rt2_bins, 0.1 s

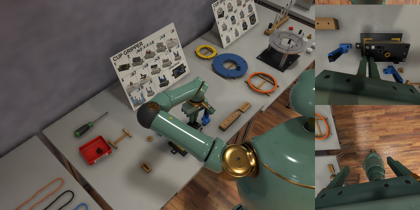R 330 -359 233, 0 0 -100, -77 -64 0, 110. L 440 227 99, 0 0 -100, -29 96 0, 8. Base. Camera -324 598 1184, 62 -17 -76, -26 -97 0

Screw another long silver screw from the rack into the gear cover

0 128 128 128 128 128 128 0 128 128 128 128 128 168 204 128 128 128
